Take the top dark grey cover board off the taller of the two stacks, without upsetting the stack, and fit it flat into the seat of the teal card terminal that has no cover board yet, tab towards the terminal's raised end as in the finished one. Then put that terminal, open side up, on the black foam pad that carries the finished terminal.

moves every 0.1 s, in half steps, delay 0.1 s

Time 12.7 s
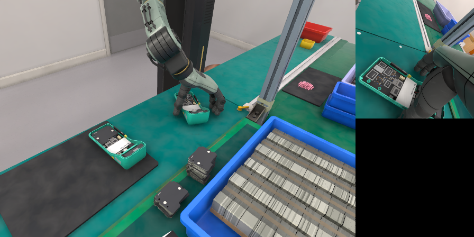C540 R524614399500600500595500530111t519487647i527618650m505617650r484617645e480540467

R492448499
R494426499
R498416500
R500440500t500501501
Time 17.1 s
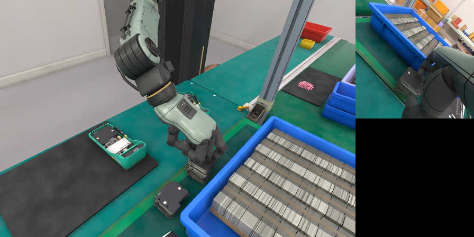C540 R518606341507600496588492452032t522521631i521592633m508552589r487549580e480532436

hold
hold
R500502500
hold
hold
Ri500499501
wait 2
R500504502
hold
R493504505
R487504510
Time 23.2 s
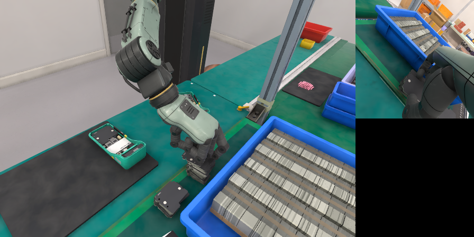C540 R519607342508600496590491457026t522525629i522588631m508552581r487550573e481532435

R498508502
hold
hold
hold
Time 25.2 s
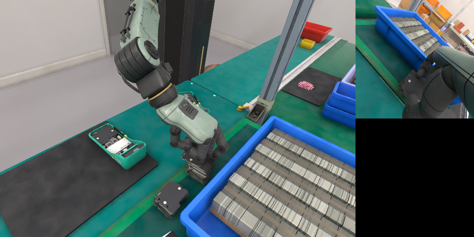C540 R519607342509600496590490457026t522525629i522588631m508552581r487550573e480532436

R500498502t501501500i501496499
R500494502m500500501
R500492500
R500488500
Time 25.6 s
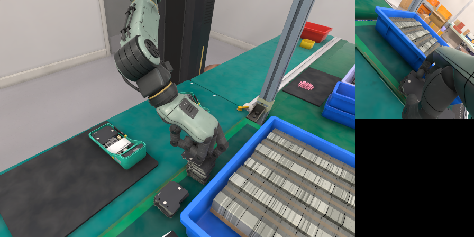C540 R519606342509600496590491457026t522525629i522587631m508552582r487550573e480532436

R500484500
R500480500
R500480500
R500488500
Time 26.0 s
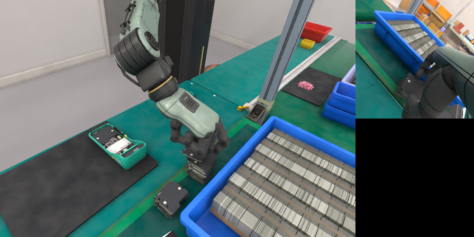C540 R519602342509600496590491457026t523525629i523587631m508552582r487550573e480533437

R500494500
hold
hold
R501498508500502500500
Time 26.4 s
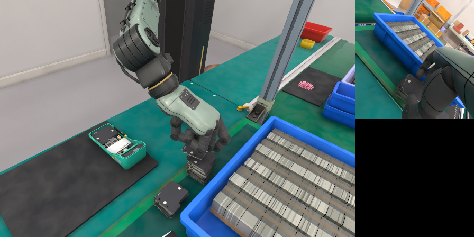C540 R519601342509600496590491457026t523525629i523587631m508552582r487550573e480533437

R500496516500504500500
R499494524500506502500
R498494531500506502500
R499492536500508502500
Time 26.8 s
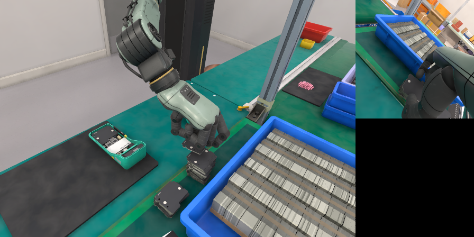C540 R519600346508600496588491454026t523525629i523587631m508552582r487550573e480535442

R497492543502512502500
R498496549502514502500
R498498551502514502500
R498498551502516502500
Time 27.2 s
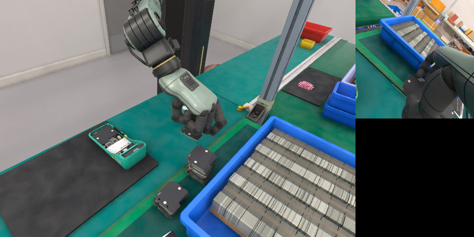C540 R519598356506600496584493446026t523525629i523587631m508552582r487550573e480538454

R498500549502516504500
R498502549502514504500
R498502551502514502500
R498502551502516502500
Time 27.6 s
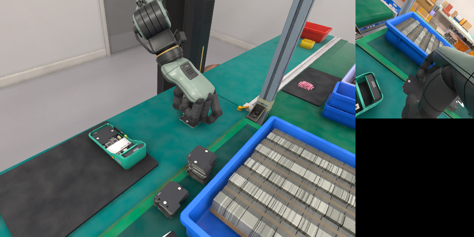C540 R518598367504600497577496436026t523525629i523587631m508552582r487550573e479540468

R496500549502516502500
R498500551502514502500
R498502551502516502500
R498502549502516502500
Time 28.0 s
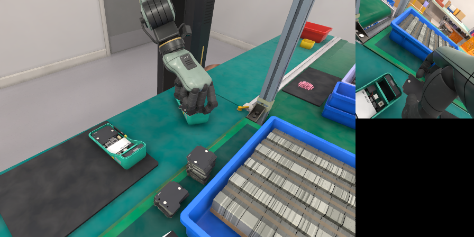C540 R518598379502600499568498427026t523525629i523587631m508552582r487550573e478541481

R498502549502514502500
R498502551504514501500
R496502551504516501500
R498500549502516502500
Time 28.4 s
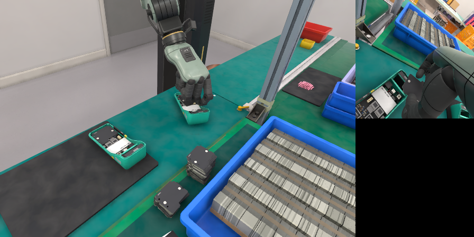C540 R517599390501600501559500419026t523525629i523587631m508552582r487550573e474540493

R498500549502514502500
R498502551504514501500
R498504551504516501500
R498506549502516502500
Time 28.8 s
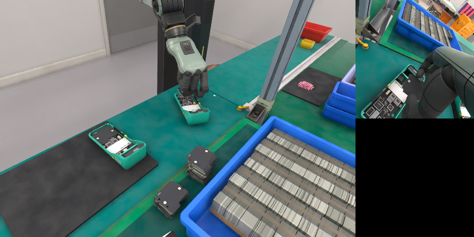C540 R517599401500600503549503413026t523525629i523587631m508552582r487550573e469537503

R498510547502516502500
R497516539504512501500
R498520531502508500500
R499526524502504500500
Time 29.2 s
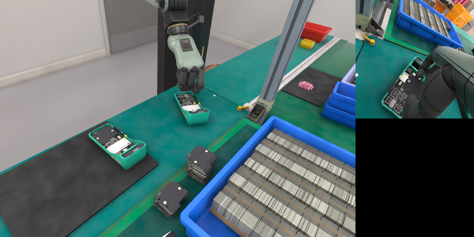C540 R516601411499600505539505408026t523525629i523587631m508552582r487550573e462534509

R500530518
R500532512
R499530510
R499524508
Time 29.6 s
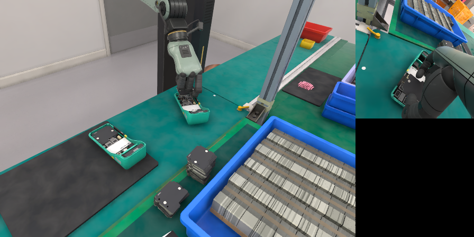C540 R516608415499600506538506408026t523525629i523587631m508552582r487550573e459533511

R501516504
R500508502
R500502500
hold
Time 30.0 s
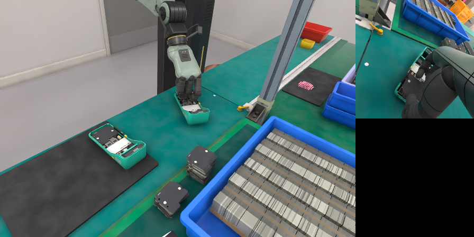C540 R516611415499600506538505408026t523525629i523587631m508552582r487550573e459533511

hold
R502510500498500502500
R502518500499502504500
R502514500
hold
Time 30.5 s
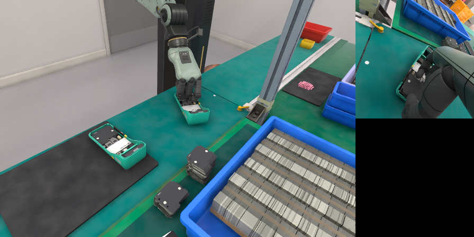C540 R516613415498600505538505408026t523525629i523587631m508552582r487550573e458534509

hold
hold
R498502502
R498504502
R500506500
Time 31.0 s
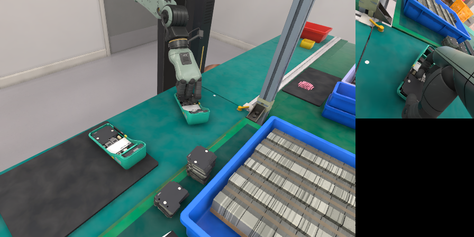C540 R517614415497600505537506407026t523525629i523587631m508552582r487550573e458534509

R500506500
hold
hold
hold
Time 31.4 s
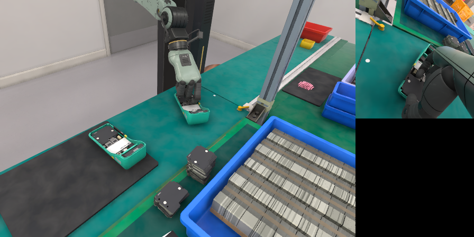C540 R516615416497600505537506407026t523525629i523587631m508552582r487550573e458534509

Ri500499499
Rt500499500i500499500
Ri500501500
hold
Rt500499500i500502500
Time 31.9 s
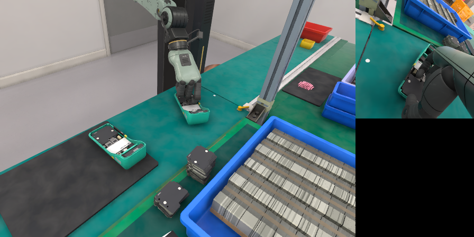C540 R516615416497600505537506407027t523524629i522587631m508552582r487550573e458534509

Rt499497501i499503501m500500502r500500501
Rt499496504i499504504m500500504r500499504
Rt499497503i499504504m500500504
Rt498498502
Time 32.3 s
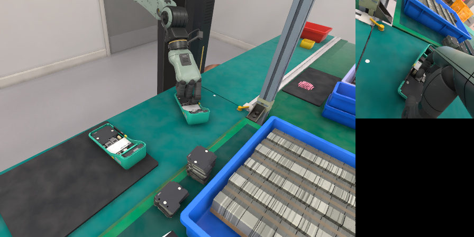C540 R517615415498600505537505407030t522522631i522589633m508552585r487549575e458534509

Rt498498502i499505503
R498498500t498498502
R500488500t498498502i498506502
R502474500t501499500
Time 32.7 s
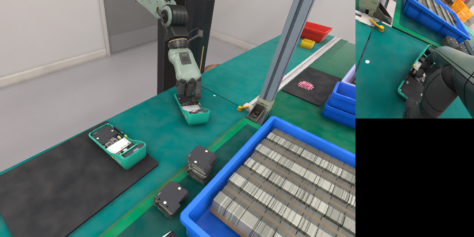C540 R516614416498600505537505407033t520520633i521591635m508552586r487549577e458533509

R504458499t502500499i500500499m500500501r500500501
R506454501i501497499m500500502r500500502
R508458501m500500502r500500502
R506470499t500501500m500500502r500500502
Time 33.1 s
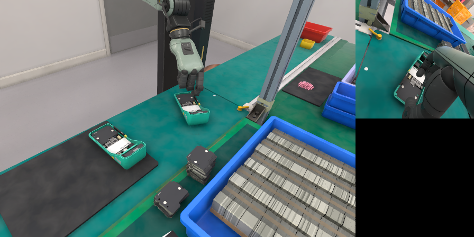C540 R517605416497600505537505407034t521519633i521593635m508552588r487549578e457533510

hold
hold
hold
Rt500499501i500501501m500500501
Rt501494508i500508509m500501514r500498506
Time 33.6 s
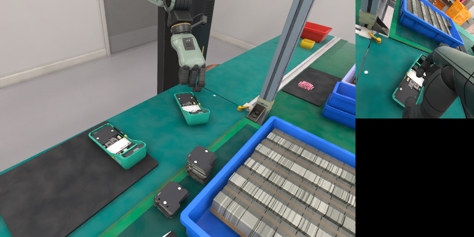C540 R518602416497600505537506407033t521520633i521592635m508552589r487549580e456533510

Rt501483514i502520515m498513537r499502531
Rt499474513i504527512m497546554r497526557
Rt497477506i506520504m498568542r495569555
Rt500486501m500557519r497567531
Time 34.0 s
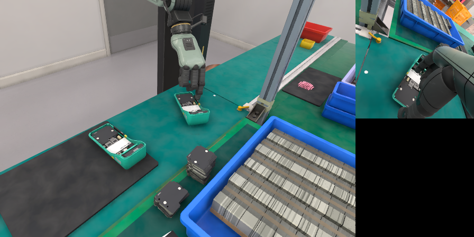C540 R518602416497600505537506407084t521497649i524620650m505581641r484562629e456533510

Rt499494499i502503499m501528503r501543506
Rt499497499m500509499r501519498
Rr501510499
R499498496500510500500t500504501i500498500m500497500r500497499
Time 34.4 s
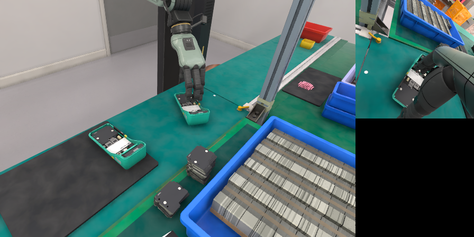C540 R518602416497600505537506407115t520488648i527622650m505625650r484623646e456533510

R500496488500530498500t500508501i500496500m500492500
R502496484499544494500t500508501i500498500m500490500r500496500
R502498482499550494500t500505500i500502498m500495500r500497500
R501498480499552494500t500504500i501504498m500497500r500496500
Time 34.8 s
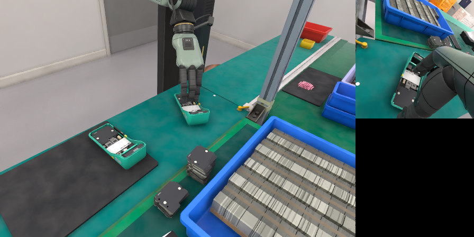C540 R518602413502600505513505401100t520496649i527614652m505616650r484619645e455534507

R503496479497556494500t500502500i501505498m500498500
R503496479498558496500t500503500i500508498
R503494477498560496500t500508501i500504499m500497500
R503496477495562495500t499500500i500505498m500499500
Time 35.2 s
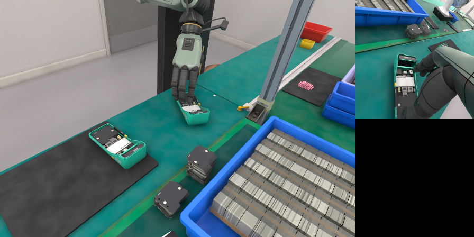C540 R519601408508600501470504405097t520499649i527617651m505614650r484615645e457536498

R503496479496562497500t500498500i500500499m500501500
R503496479496562497500i500499499m500501500
R505496479494560499500i500497499
R505496479496560499500i500496500
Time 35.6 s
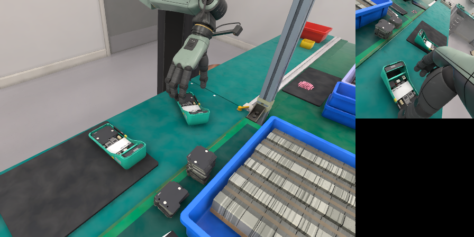C540 R520600403510599492429502430097t520499649i527617650m505614650r484615645e465539488

R505496477496562499500t500503500i500500501m500499500
R505496479494560501500t500499500i500499500m500501500
R504496485496544501500m500501500
R501498494500518500500
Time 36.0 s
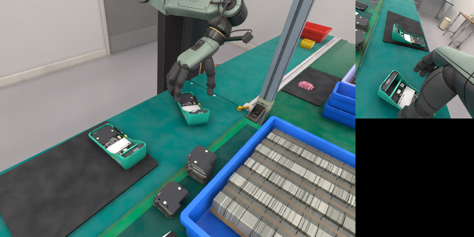C540 R521599398506598483405500468095t520500649i527614650m505614650r484615645e478541477

hold
hold
R500504500t500499500r500499500
R500520498t500502500i500496500m500496500r500496500
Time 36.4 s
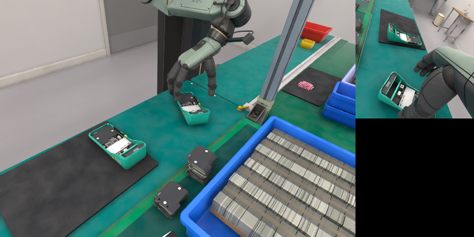C540 R520599398505598483404500472097t519498649i527614650m505614650r484615645e480541475

R500536498t500503500i500495500m500495500r500495500
R500546500t500504500i500495500m500495500r500496500
R500550502500498500500t500503500
R500546502t500499500i500499500m500499500
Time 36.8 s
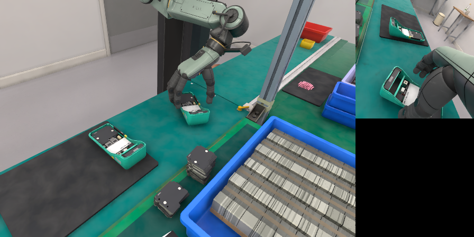C540 R520607397505599483404500472088t520502649i527609650m505609650r484610645e481541475

R500536500t500504500i500497500m500498500
R500520500t500499500i501500500m500499500
Ri501500500
Rt500500499i500501500m500501500
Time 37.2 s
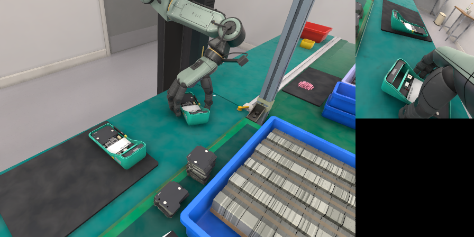C540 R520614397505599483404500471086t520503649i527607650m505608650r484609645e482541474

Rt500500499i500498500m500498500r500498500
Rt500504500i500495500m500495500r500495500
Rt500506500i500495500r500495500
Rt500506500i500495500m500495500r500495500
Rt500505500i500495500m500495500r500495500
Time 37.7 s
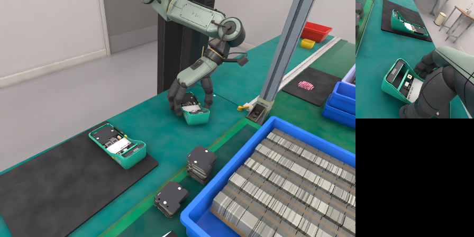C540 R520614397505599483404500471077t520507649i528603650m505605649r484605645e482541474

Rt500505500i500495500m500495500r500495500
Rt500505500i500495500m500495500r500495500
Rt500505500i499500500m500495500r500495500
Rt500499500i500501500m500495500r500495500
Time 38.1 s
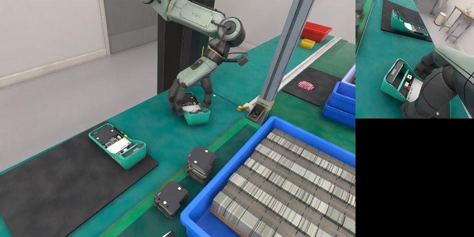C540 R520614397505599483404500471068t520512648i528598650m506599649r484598645e482541474

Rt500499500m500496500r499500500
Rt500507500i500497500m499500500r500499500
Rt500519499i500490500m500498500r500498500
Rt501529496i500485498m500495499r501496500
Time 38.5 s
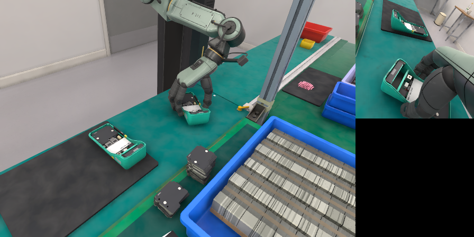C540 R520614397505599483404500471067t520511649i527598650m505597649r483597645e482541474

R500500500t501529496i500484498m500493499
R500496498t501530495i499483498m500491499r500495499
R500490498
R500478500
R500468502i500483498
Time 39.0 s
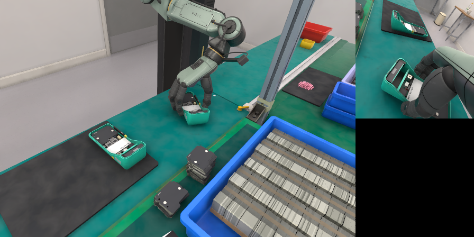C540 R520613397505599484404500471063t520514649i527597650m505597650r483596645e482541474

R500460500
R500458500
R500474500
hold
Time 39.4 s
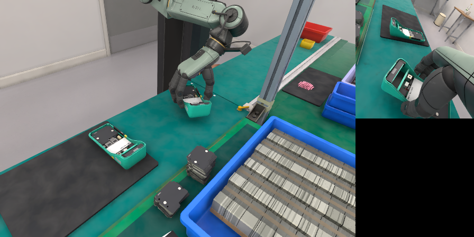C540 R520604397505598483404500471063t520514649i527597650m505597650r483596645e481541475

hold
R479476478500496500500
R456456457500492500500
R440456443500490500500
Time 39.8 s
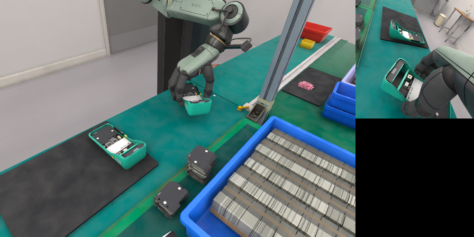C540 R520603397505599484404500470063t520514649i527597650m505597650r483596645e480541476

R433466434498488500500
R428480428498486500500
R426492429498486502500
R426496429498486502500t499530495
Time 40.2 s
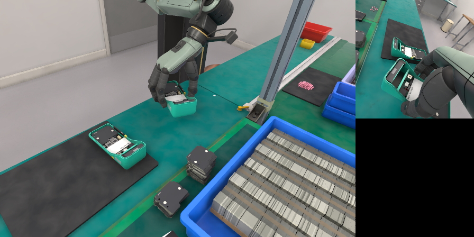C540 R504594381508599485408501461063t520514649i527597650m505597650r483596645e478541477

R426498427498484502500
R424498427498484500500
R424498427496486501500
R426498427496486502500
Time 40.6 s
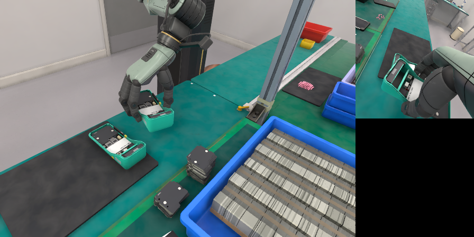C540 R490594368509599486413501451063t519514649i527597650m505597650r483596645e479541474

R426498427498484502500
R426498427498484502500
R426498427498486502500
R424498427498486500500
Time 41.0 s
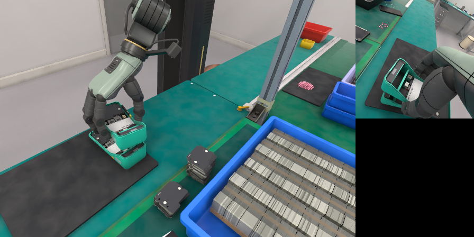C540 R471594350511599487420501440063t519514649i527597650m505597650r483597645e479540464

R424498425496486501500
R426500427496484502500
R431506430498484502500
R447532448498490500500
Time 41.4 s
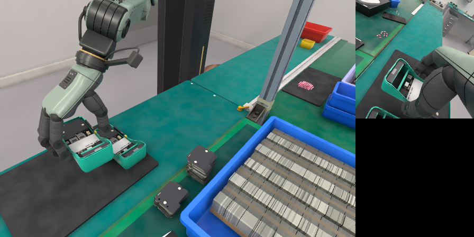C540 R455595334512599488428501431063t519514649i527597650m505597650r483597645e475537450

R468558468498496500500
R486566486
R498558496
R500542500
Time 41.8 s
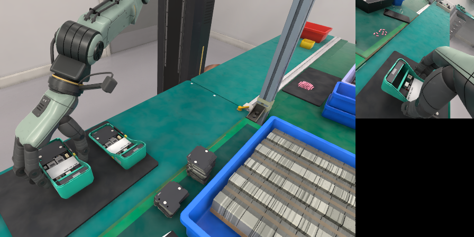C540 R446606326513598489432501427063t519514649i527597650m505597650r483597645e471534440

R500526500
R502510500
hold
R500500502
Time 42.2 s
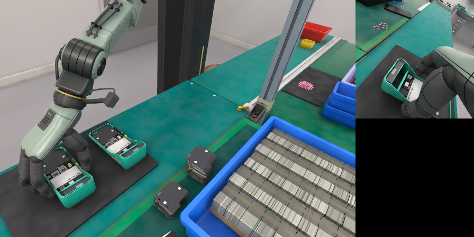C540 R446612325513598488432500427063t519514649i527597650m505597650r483597645e471533439

hold
R500500500500498500500t500522497i500487499m501493499r500497500
Rt500508500i500496500m500498500r500499500
Rt500499500i500501500m500501500r500501500
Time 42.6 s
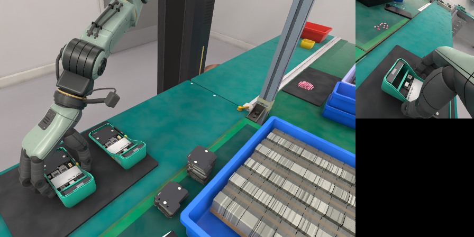C540 R446612326513598488432500427064t519514649i527597650m505597650r483597645e471533439

hold
Ri500501500m500501500r500501500
Rt499500500i500501500m500501500r500501500
Rt500498500i500503500m500503500r500503500
Rt500494500i500506500m500507500r500507500
Rt500491500i500509500m500510500r500510500
Rt500491500i500509500m500511500r500510500
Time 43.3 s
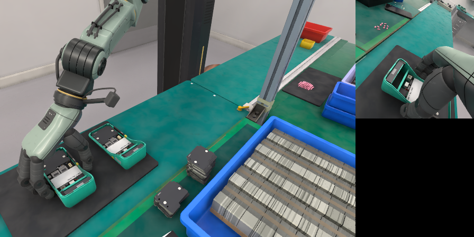C540 R446612326513598488432500427073t519510649i527602650m505602650r483601645e471533439

Rt500495500i500505500m500509500
Rm500507500
R500496500t500498500i500502500m500506500r501503500
R500472500t500495500i500506500m500508500r501506500
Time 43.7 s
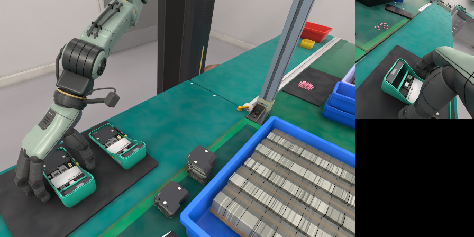C540 R446612326513598488432500427092t519501649i527610650m505615650r483611645e471533439

R500442502t500492500i500509500r500508500
R503416512m500502500r500506500
R505408524
R507420527m500499500
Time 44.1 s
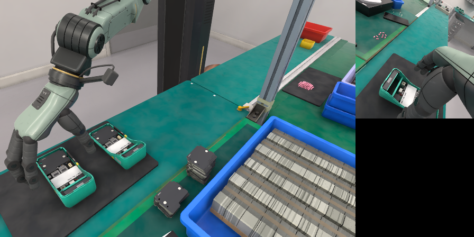C540 R447598327512598488432499427108t519493649i527620650m505621650r484619645e472535443

R507442525
R504472516
hold
R500500500
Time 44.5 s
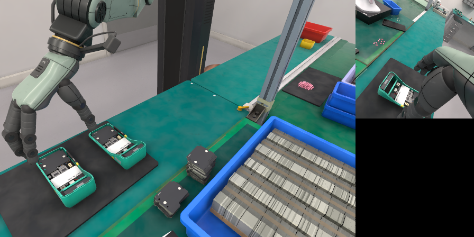C540 R448587332513598488432499427108t519493649i527620650m505620650r484620645e473537448

hold
hold
R500500500
hold
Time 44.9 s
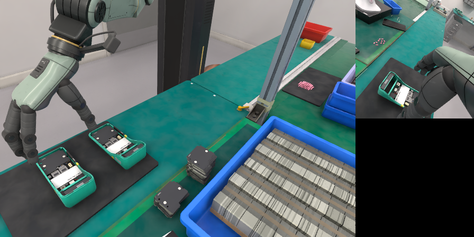C540 R448587332513598488432500427108t519493649i527620650m505620650r484620645e473537448

hold
hold
hold
hold
